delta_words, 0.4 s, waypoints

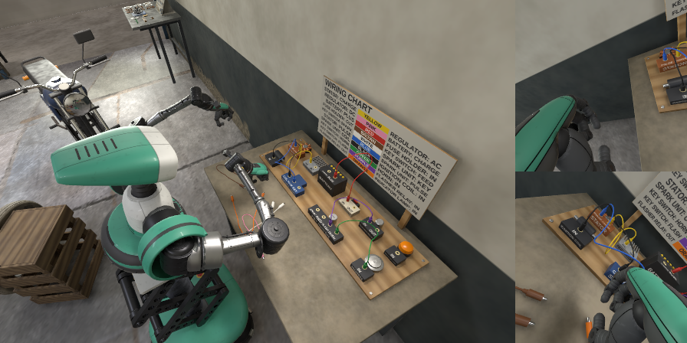R -71 908 813, 2 100 -3, 80 0 60, 8, tips 17 31 106, 18 63 108, 6 44 74, -10 40 66, -22 39 60. L -220 763 1077, 6 100 -6, -63 0 -77, 15, tips 17 -26 106, 17 -68 107, 6 -43 74, -10 -40 66, -21 -39 59. Base. Camera 984, -6 72 69, 100 8 0

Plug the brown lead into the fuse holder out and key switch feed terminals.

R near 1 tipaway 0 open 1t500499500i500500500m500500499r500500499l500500500 L up 1 near 2 tipaway 0 open 1t500501501i500500501m500500499r500500500l500500499 B462495595
